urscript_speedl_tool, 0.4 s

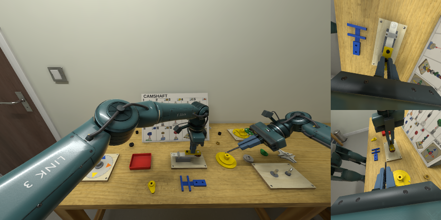R 325 348 343, -82 58 -2, -2 1 100, 4. L 130 408 381, 0 100 0, -1 0 100, 9. Base. Camera 1312, 0 46 89, 100 0 0

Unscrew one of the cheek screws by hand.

speedl(in_tool([0.000, 0.000, 0.000, 0.00, 0.00, 0.00]), a=5) # right
rq_move(254) # right
speedl(in_tool([0.000, 0.000, -0.006, 0.00, 0.00, 0.00]), a=5) # left
rq_move(240) # left
set_base([0.000, 0.000, 0.000])
